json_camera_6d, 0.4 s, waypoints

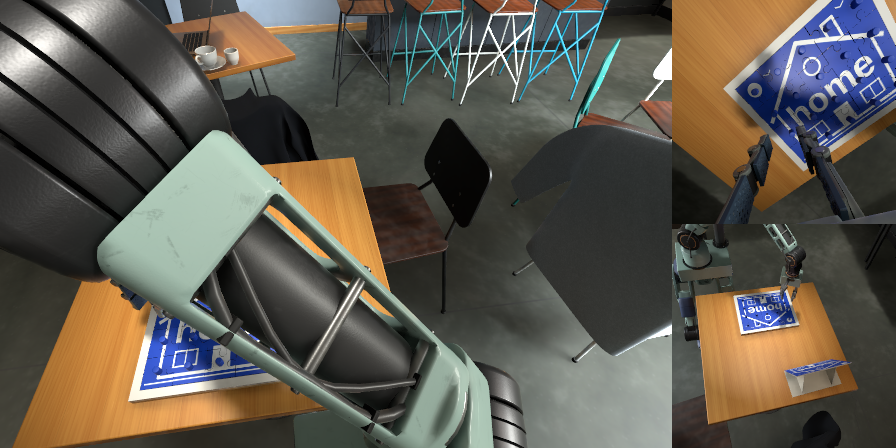R -336 140 596, -2 72 70, 96 22 -20, 40. Base. Camera 663, 0 -65 -76
{"arm": {"position": [-0.336, 0.140, 0.596], "rotation": [0.291, -0.661, 0.691, 0.956, 0.216, -0.197], "gripper": 0.040}, "base": [0.000, 0.000, 0.000]}

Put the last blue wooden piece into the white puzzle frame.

{"arm": {"position": [-0.392, 0.088, 0.570], "rotation": [-0.335, -0.585, 0.739, 0.940, -0.257, 0.223], "gripper": 0.040}, "base": [0.000, 0.000, 0.000]}
